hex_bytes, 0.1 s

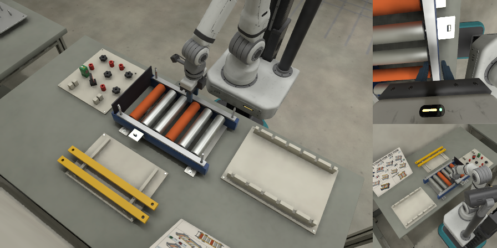R 43 829 672, 0 100 0, 55 0 84, 32. Base. Camera 1722, 2 84 55, 100 -2 0

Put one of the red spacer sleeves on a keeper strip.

81F7F77B6800800800B48800800800
